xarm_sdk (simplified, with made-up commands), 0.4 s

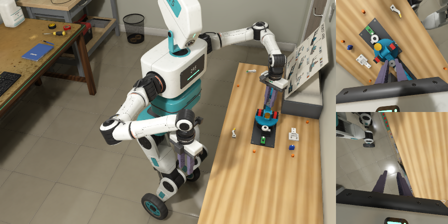R 399 -420 1064, 0 0 -100, 98 -17 0, 35. L 465 232 974, 0 0 -100, -98 20 0, 22. Base. Camera 882 -1102 2110, -47 58 -67, 79 61 -4
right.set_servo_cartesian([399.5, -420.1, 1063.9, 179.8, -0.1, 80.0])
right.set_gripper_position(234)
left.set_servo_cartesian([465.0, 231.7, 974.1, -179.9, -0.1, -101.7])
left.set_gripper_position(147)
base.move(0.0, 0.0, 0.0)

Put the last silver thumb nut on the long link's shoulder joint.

right.set_servo_cartesian([399.8, -420.3, 1063.8, 179.8, -0.1, 80.0])
left.set_servo_cartesian([465.9, 232.2, 972.1, -179.8, -0.1, -104.6])
left.set_gripper_position(247)
base.move(-0.1, 0.0, 0.0)
